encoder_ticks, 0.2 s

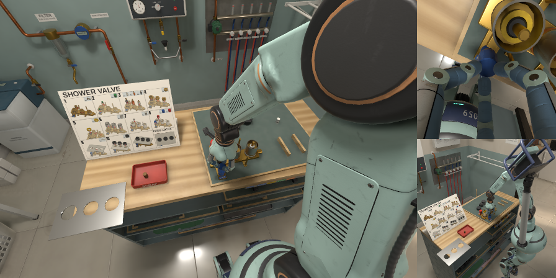R joints -7 11 129 -2 33 103, 347 41 94, -1 0 -100, -9 -100 0, 17, tips 0 -15 147, 13 12 148, -16 6 148. Torso joints 285. Base. Head -17 52. Camera 45 188 669, 59 -18 -78, -30 -96 0
1973,2173,3512,2030,2429,3223,17,0,-15,147,13,12,148,-16,6,148,285,0,0,2048,1853,2636

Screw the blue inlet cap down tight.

1973,2170,3510,2030,2435,3228,47,0,-28,146,26,17,147,-28,15,147,285,0,0,2048,1853,2636
